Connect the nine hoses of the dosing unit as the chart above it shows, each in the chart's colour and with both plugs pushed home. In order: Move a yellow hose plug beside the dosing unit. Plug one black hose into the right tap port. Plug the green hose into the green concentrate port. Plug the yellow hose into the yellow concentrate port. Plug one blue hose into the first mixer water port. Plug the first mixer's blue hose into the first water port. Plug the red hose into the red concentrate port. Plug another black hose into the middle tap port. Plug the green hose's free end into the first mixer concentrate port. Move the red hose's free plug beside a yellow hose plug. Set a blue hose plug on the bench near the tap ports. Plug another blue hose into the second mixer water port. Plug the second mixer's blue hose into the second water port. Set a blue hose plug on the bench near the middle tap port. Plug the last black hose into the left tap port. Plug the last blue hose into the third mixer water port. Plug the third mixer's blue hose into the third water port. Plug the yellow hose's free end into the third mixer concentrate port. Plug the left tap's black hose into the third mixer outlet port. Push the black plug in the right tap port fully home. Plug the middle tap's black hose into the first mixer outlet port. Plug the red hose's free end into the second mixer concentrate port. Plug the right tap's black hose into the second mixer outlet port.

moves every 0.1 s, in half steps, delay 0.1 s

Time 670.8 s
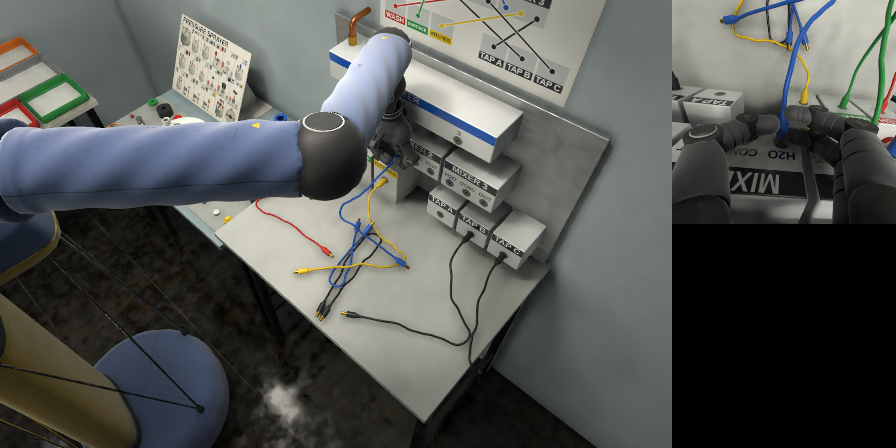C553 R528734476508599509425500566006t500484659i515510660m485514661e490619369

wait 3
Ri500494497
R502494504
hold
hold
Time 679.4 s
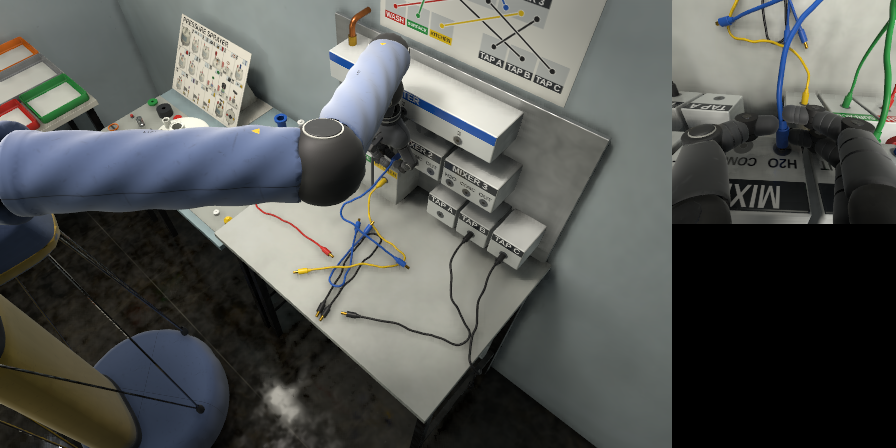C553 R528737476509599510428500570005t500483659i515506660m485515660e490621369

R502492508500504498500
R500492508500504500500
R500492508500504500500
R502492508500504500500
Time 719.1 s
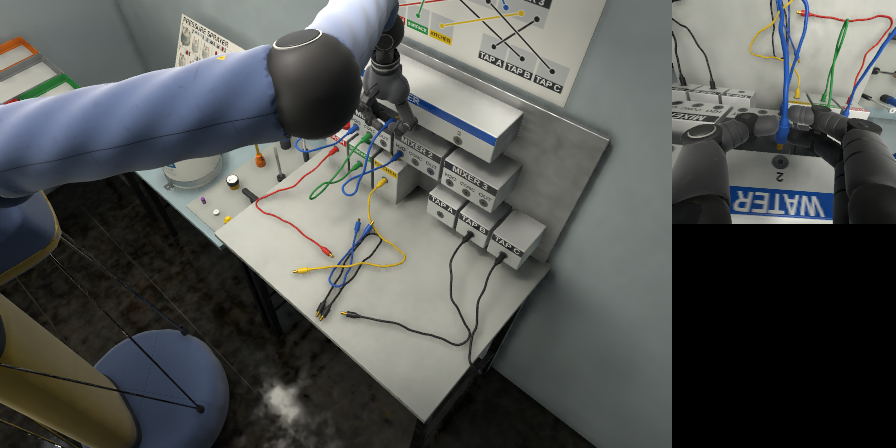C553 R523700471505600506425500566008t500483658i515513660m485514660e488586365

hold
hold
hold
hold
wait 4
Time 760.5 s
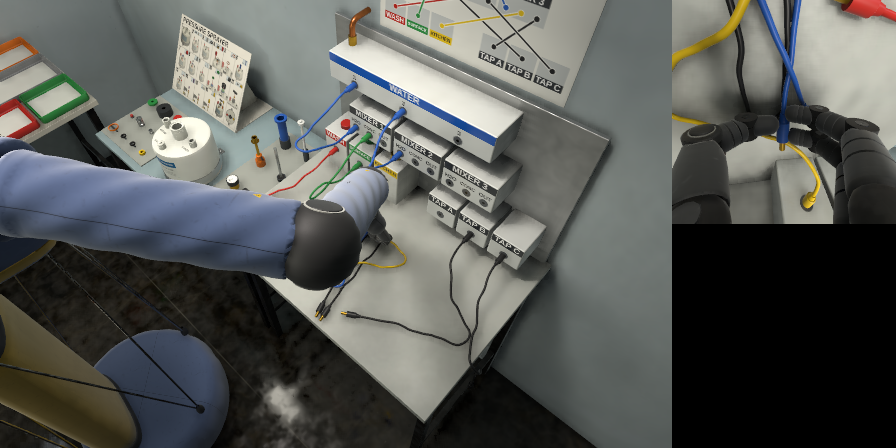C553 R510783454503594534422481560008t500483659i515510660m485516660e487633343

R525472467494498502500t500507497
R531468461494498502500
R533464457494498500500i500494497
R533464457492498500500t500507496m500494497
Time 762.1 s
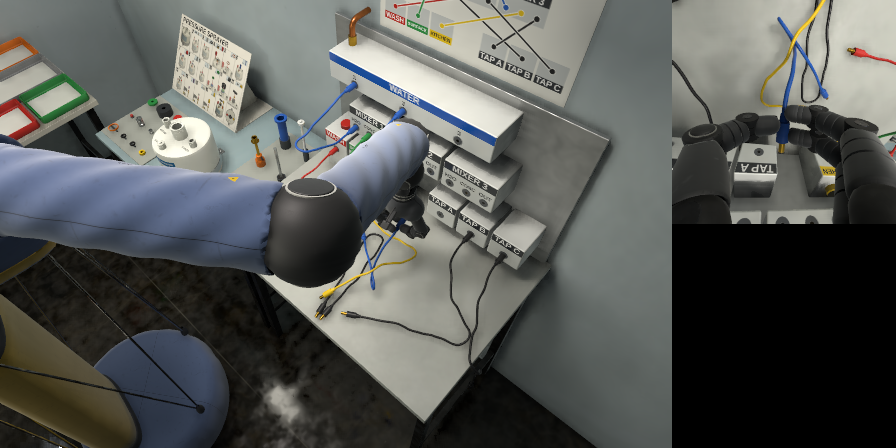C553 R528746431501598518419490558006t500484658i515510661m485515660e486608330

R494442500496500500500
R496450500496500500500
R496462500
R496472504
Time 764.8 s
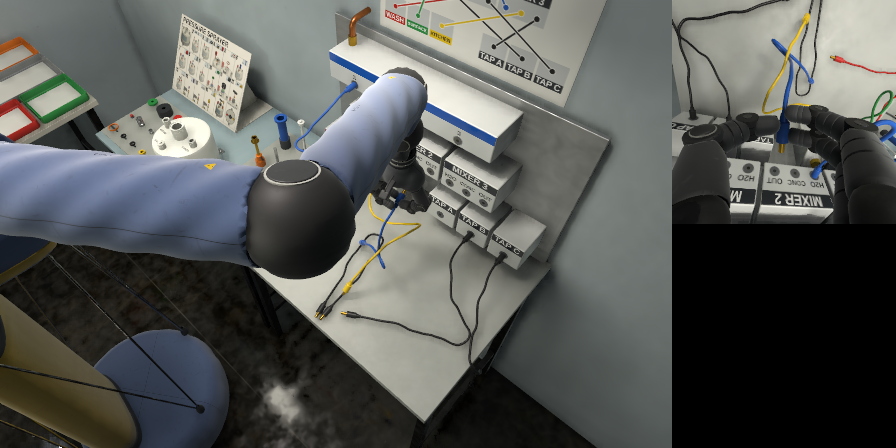C553 R526721430501599514416493554006t500484658i515510661m485515660e485595325

R490450498498492500500
R490452496496494500500
R492450496496494498500
R492450498498492498500
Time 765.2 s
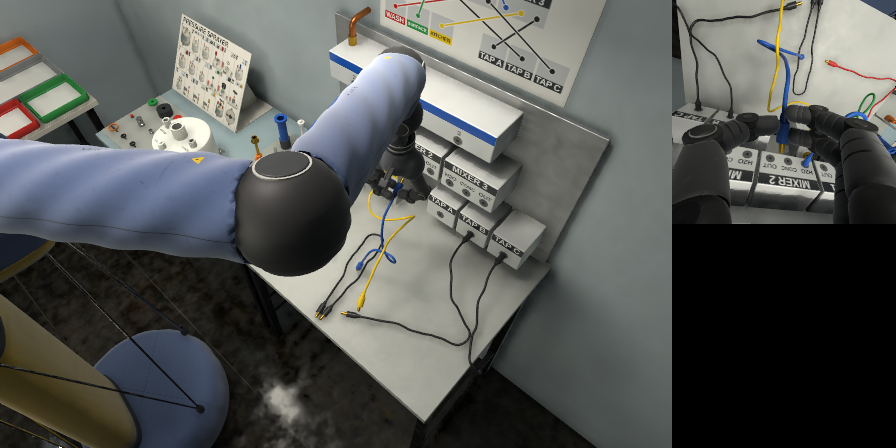C553 R525711429501599513413494549006t500484658i515510661m485515660e484590323

R490450496498492500500
R490448496498494500500e496478498
R490448496498494500500
R490456498498494500500
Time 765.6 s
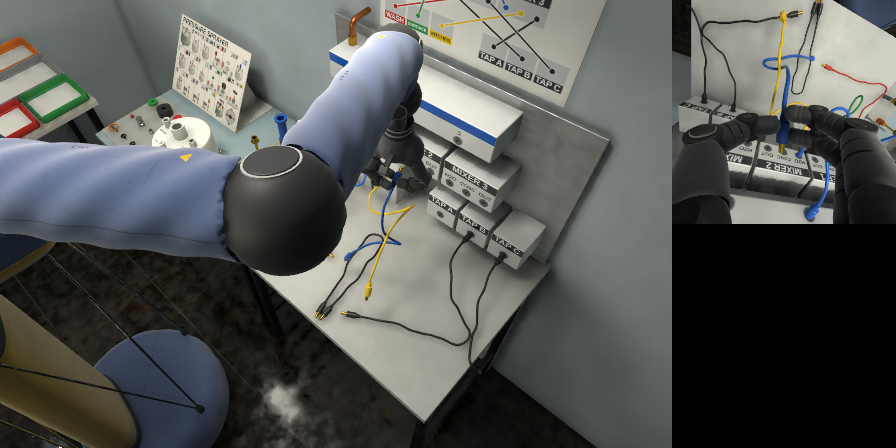C553 R524701428501599512411496545006t500484658i515510661m485515660e482586321

R492464498498496500500
R494472500498496498500
R494478500
R494486500
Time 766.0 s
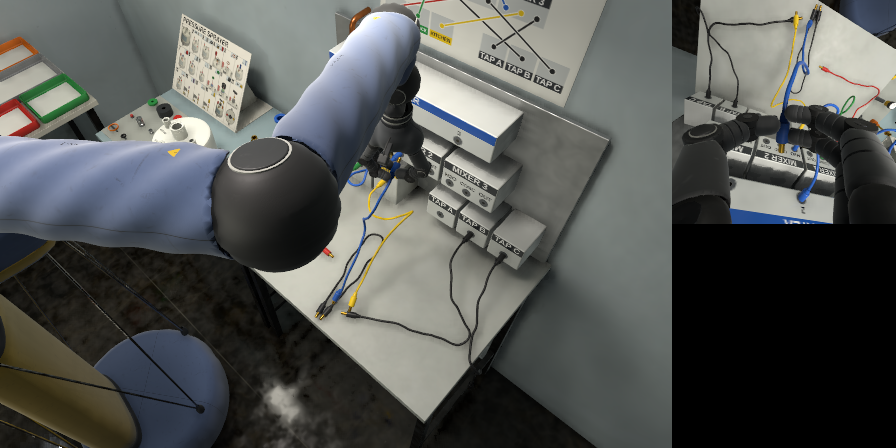C553 R523694427502599511409497542006t500484658i515510661m485515660e481583320

hold
hold
hold
hold
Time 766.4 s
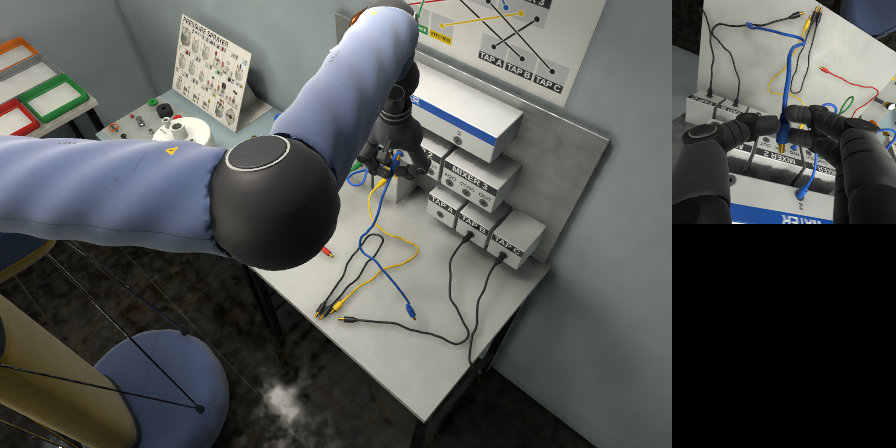C553 R523692427502599511409497541006t500484658i515510661m485515660e481582320

hold
hold
hold
hold
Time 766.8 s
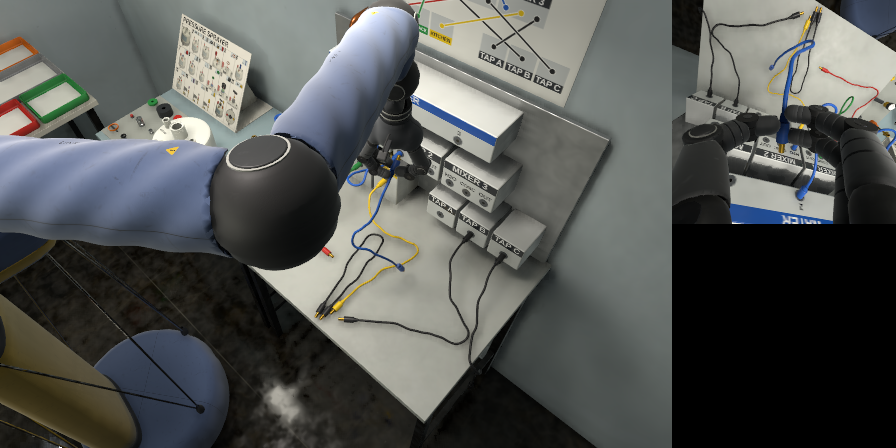C553 R523692427502599511409497541006t500484658i515510661m485515660e481582320

hold
hold
hold
hold
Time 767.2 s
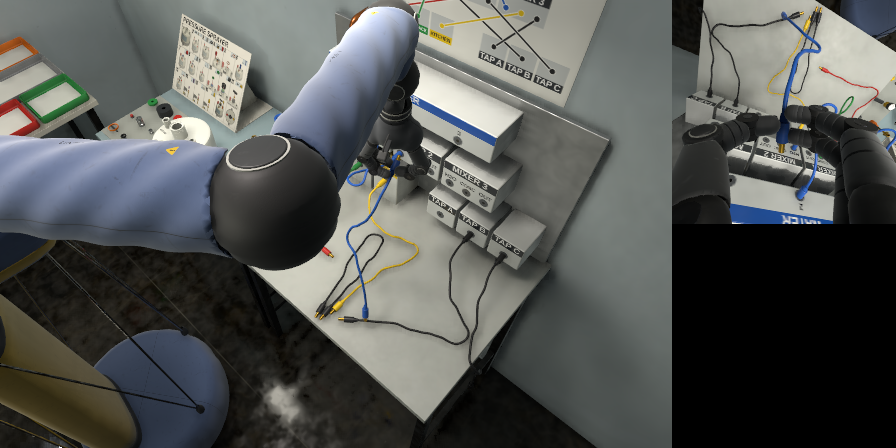C553 R523692427502599511409497541006t500484658i515510661m485515660e481582320

hold
hold
hold
hold
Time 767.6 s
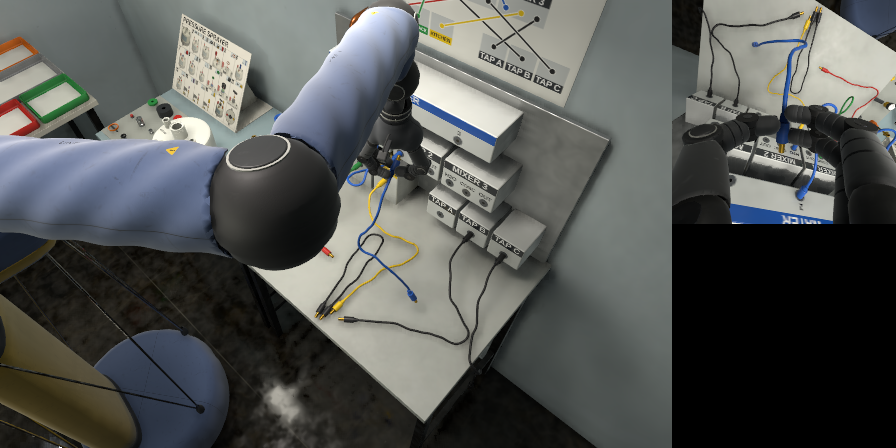C553 R523692427502599511409497541006t500484658i515510661m485515660e481582320

hold
hold
hold
hold
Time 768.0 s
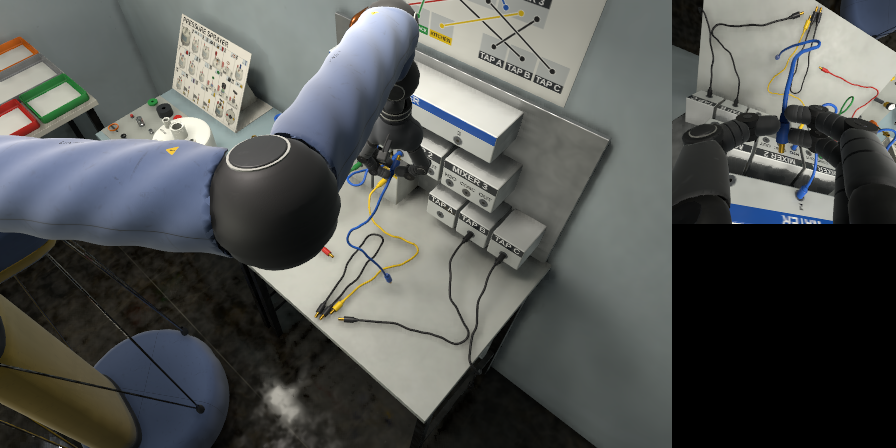C553 R523692427502599511409497541006t500484658i515510661m485515660e481582320

hold
hold
hold
hold
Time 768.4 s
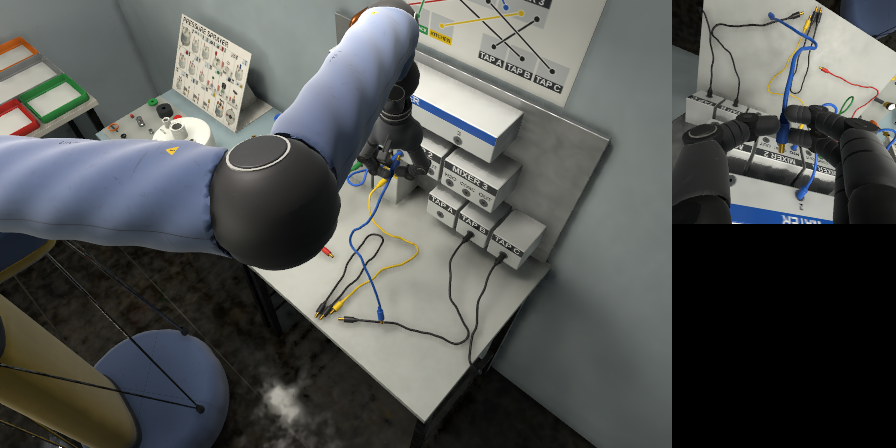C553 R523692427502599511409497541006t500484658i515510661m485515660e481582320

hold
hold
hold
hold
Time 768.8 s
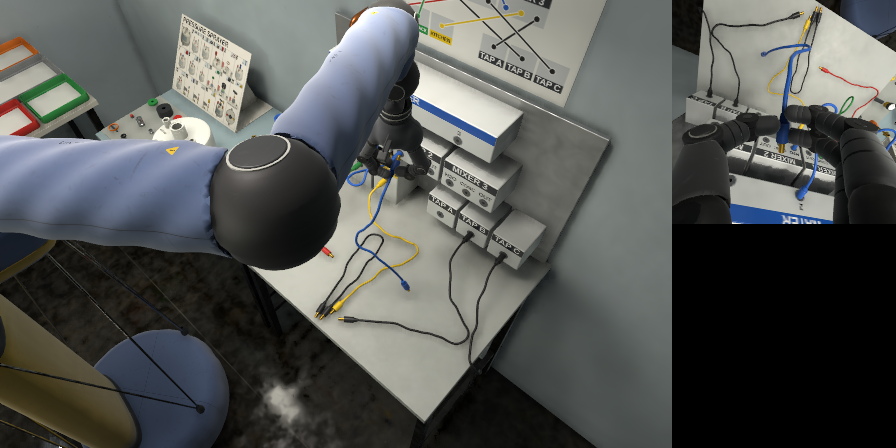C553 R523692427502599511409497541006t500484658i515510661m485515660e481582320

hold
hold
hold
hold
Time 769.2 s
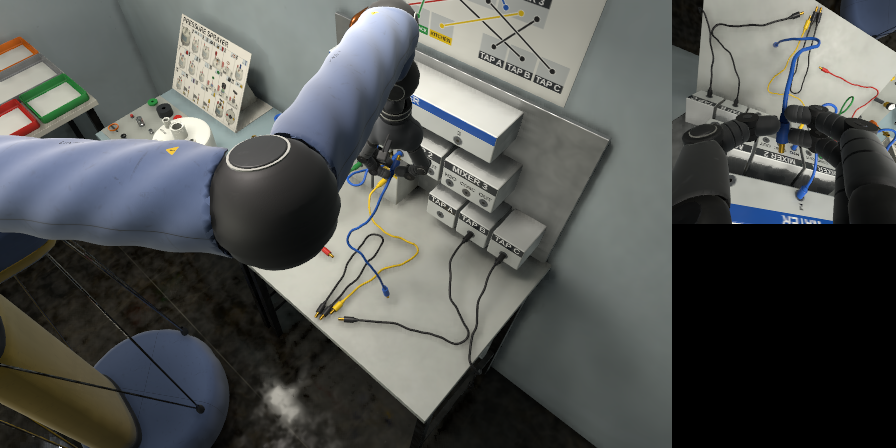C553 R523692427502599511409497541006t500484658i515510661m485515660e481582320

hold
hold
hold
hold
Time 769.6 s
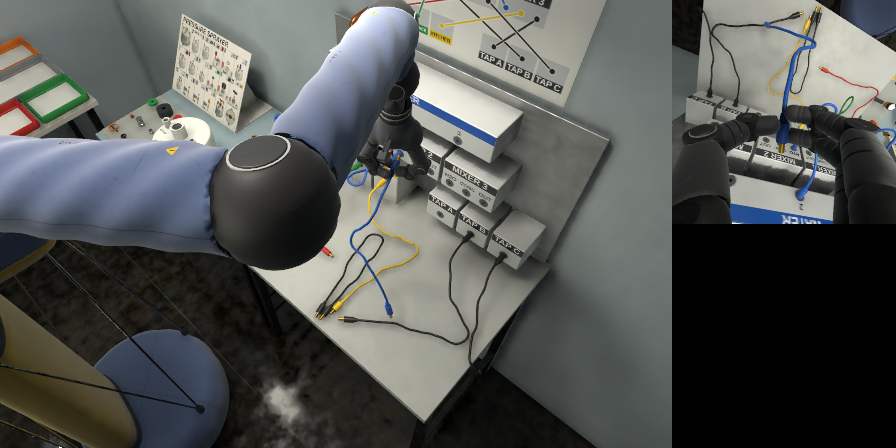C553 R523692427502599511409497541006t500484658i515510661m485515660e481582320

hold
hold
hold
hold
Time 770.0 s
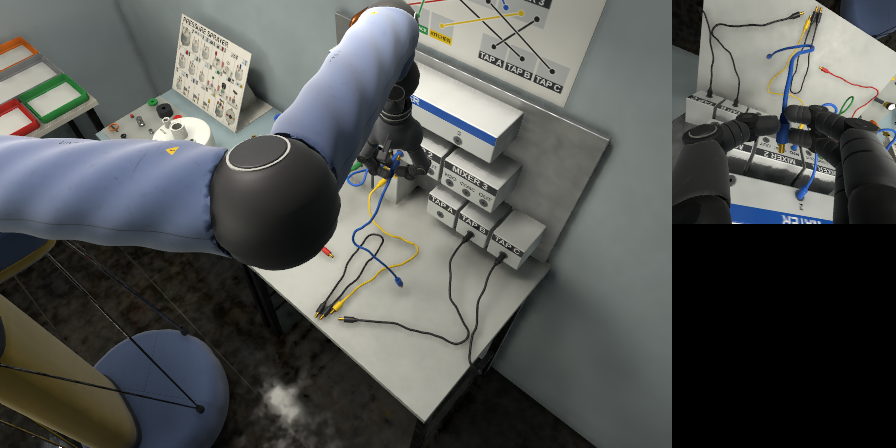C553 R523692427502599511409497541006t500484658i515510661m485515660e481582320

hold
hold
hold
hold
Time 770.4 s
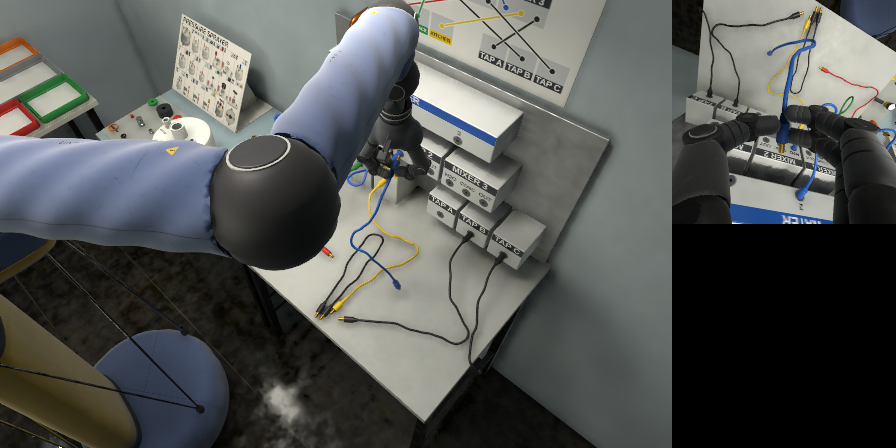C553 R523692427502599511409497541006t500484658i515510661m485515660e481582320

hold
hold
hold
hold
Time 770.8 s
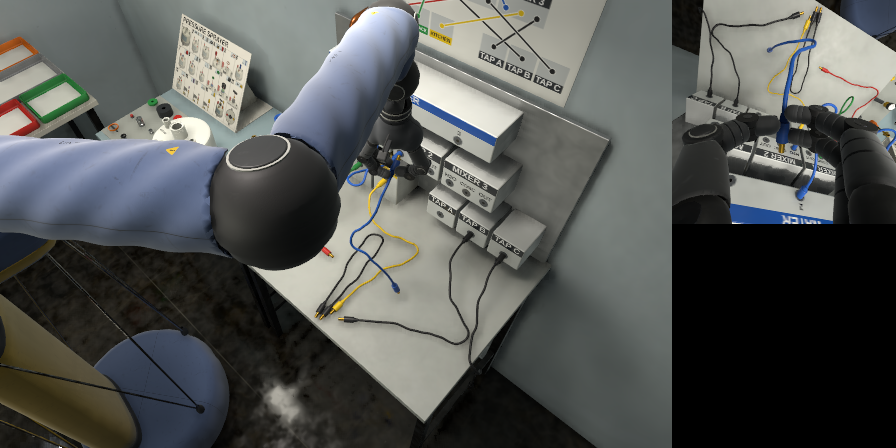C553 R523692427502599511409497541006t500484658i515510661m485515660e481582320

hold
hold
hold
hold
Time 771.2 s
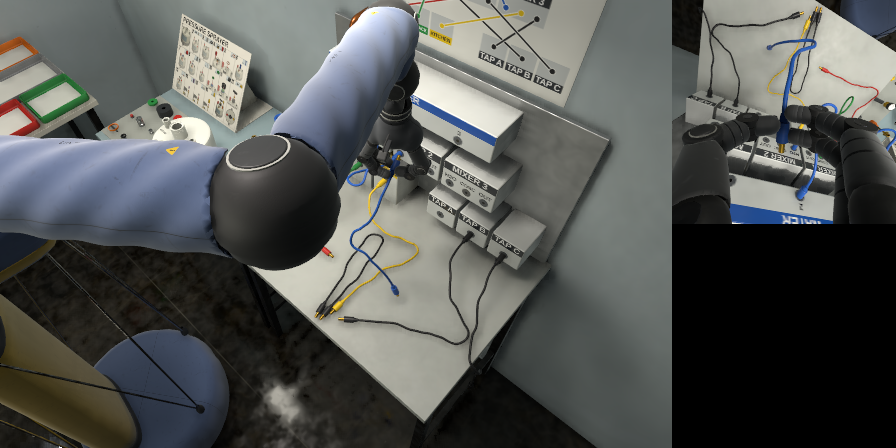C553 R523692427502599511409497541006t500484658i515510661m485515660e481582320

hold
hold
hold
hold
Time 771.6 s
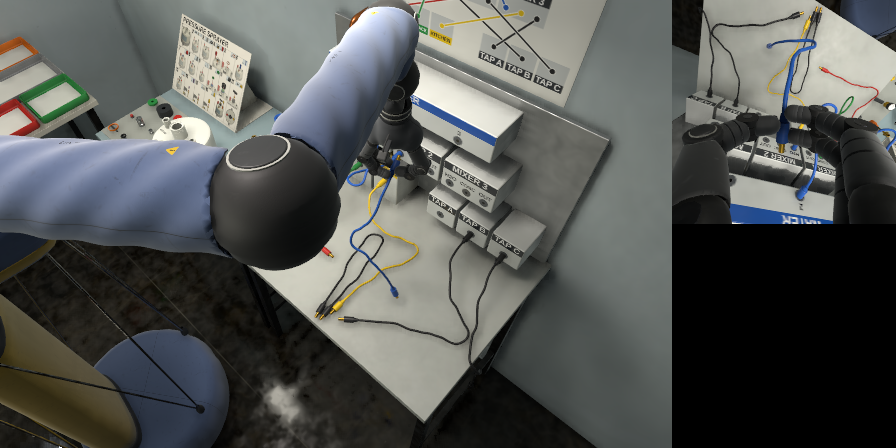C553 R523692427502599511409497541006t500484658i515510661m485515660e481582320

hold
hold
hold
hold
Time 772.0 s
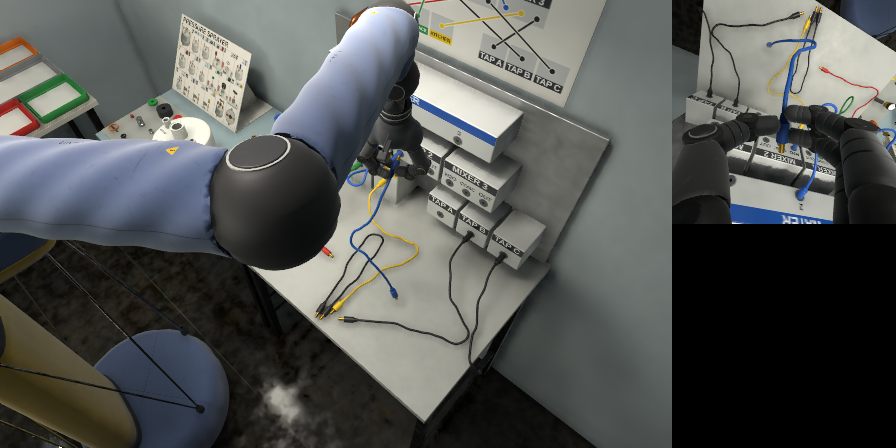C553 R523692427502599511409497541006t500484658i515510661m485515660e481582320

hold
hold
hold
hold
